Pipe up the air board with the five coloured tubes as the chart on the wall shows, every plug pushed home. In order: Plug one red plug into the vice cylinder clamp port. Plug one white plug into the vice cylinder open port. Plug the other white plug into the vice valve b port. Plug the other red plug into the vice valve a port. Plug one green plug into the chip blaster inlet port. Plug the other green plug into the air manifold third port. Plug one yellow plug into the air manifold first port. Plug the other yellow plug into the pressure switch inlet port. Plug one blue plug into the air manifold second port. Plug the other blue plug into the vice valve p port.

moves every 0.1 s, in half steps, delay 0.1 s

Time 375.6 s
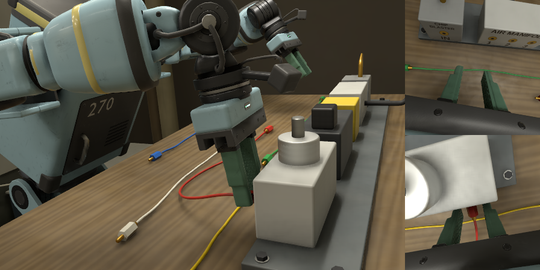C516 R508553360515599492455500411033e423508372 L567539517547582467443500418031e523514607

R490468504500504500500
R483470506500510500500
R475480507500518500500
R472488506500524500500
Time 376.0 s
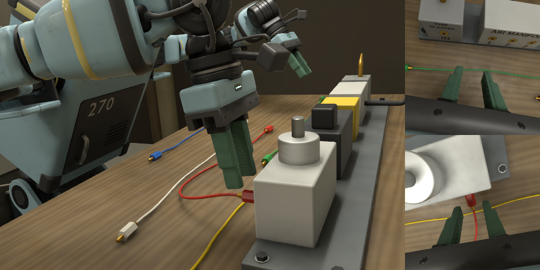C516 R505547362515598491450500413033e422507372 L567539517547582467443500418031e523514607

R471494503500528500500e474490494
R472498500500530500500 Le500500500
R472500500502532501500
R470502499501532503500e481498494
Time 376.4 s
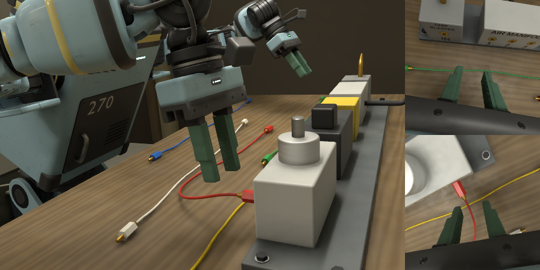C516 R499547362513598488433500426033e417505370 L567539517547582467443500418031e523513607

R475494498500530500500
R475500498500530500500
R475500498500532500500
R475498498500532500500
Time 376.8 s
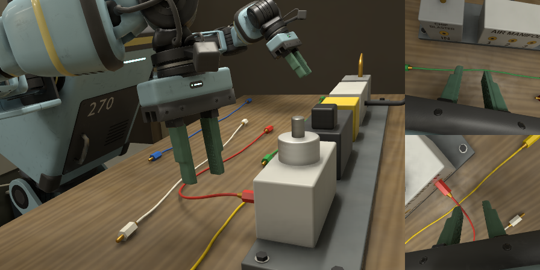C516 R493546362509598485415500447033e412505369 L567539517547582467443500418031e523514607

R475498498500530500500
R474498500500530500500
R473500502500530500500
R471502501500530500500
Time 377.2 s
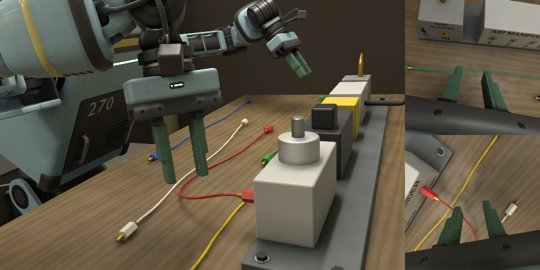C516 R487546362506598483405500468033e408506369 L567539517547582467443500418031e523514607

R471504501502530501500
R471504501502532501500
R471506501500532500500
R473510504500530500500e481498499
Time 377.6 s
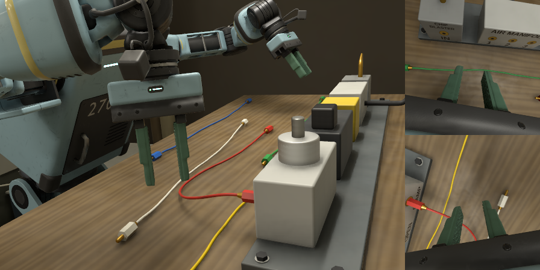C516 R481547362502599483400500491033e404507368 L567539517547582467443500418031e523514607

R473512504499530502500
R473514502499530502500
R473518502500530500500
R475514503501530498500
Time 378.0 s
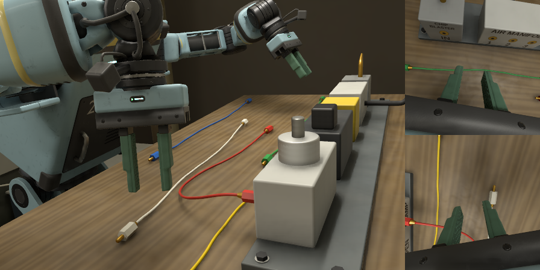C516 R476549363498598483401499511033e401507368 L567539517547582467443500418031e523513607

R473514502500530500500
R475516503502528501500
R479516504502524501500
R483512504500518500500
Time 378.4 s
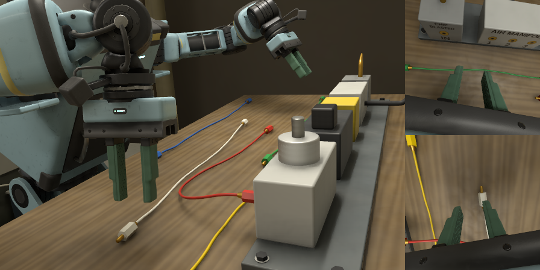C516 R470553363494599484406500534033e397509367 L567539517547582467443500418031e523513607

R486508503500514500500
R491506501500510500500
R496504500500506500500
hold
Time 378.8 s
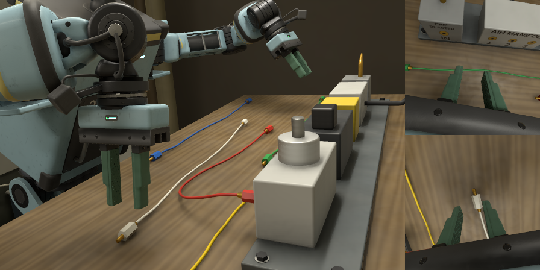C516 R468554364493599485409500541033e395509367 L567539517547582467443500418031e523513607

hold
hold
R499508502500498500496
R497516501
R497524501500498500500
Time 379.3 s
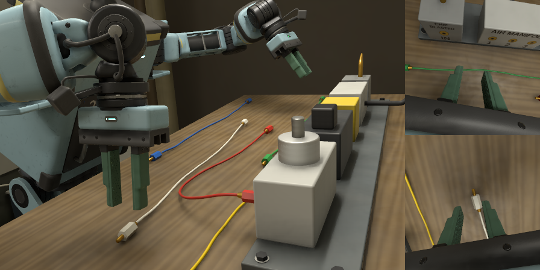C516 R467555364493599485409500541029e394510367 L567539517547582467443500418031e523513607

R497528501500496500500
R497530503499494502500
R497530503500496500500
R497524503500498500500
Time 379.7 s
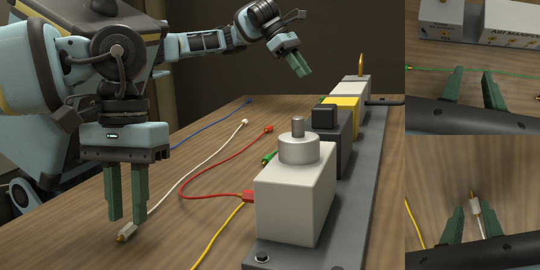C516 R467561364493598484407499538029e394512367 L567539517547582467443500418031e523513607

R497518503500498500500
R499510502
hold
hold
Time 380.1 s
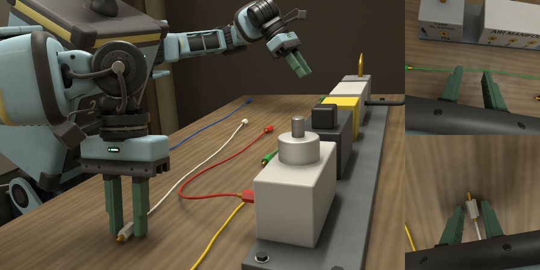C516 R466565365493598484407500537029e393512367 L567539517547582467443500418031e523513607

hold
R500500500500500500472
hold
hold
hold
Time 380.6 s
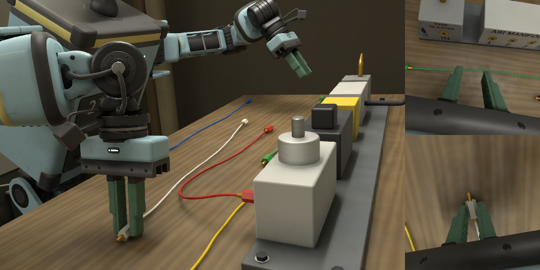C516 R466565365493598484407500537015e393512367 L567539517547582467443500418031e523513607

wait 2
R500494500500498500500
R500488500
R501478498500496500500
R503470499500492500500
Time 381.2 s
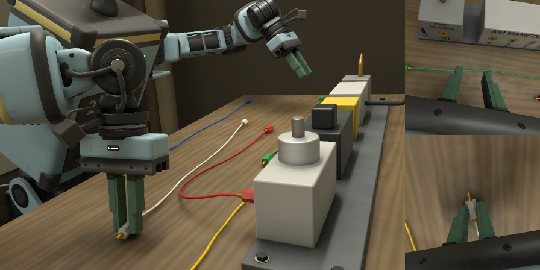C516 R466563365493598484407499536015e393512367 L567539517547582467443500418031e523513607

R505460498500486500500
R508456497500480500500
R516460498500474500500
R522470500500470500500
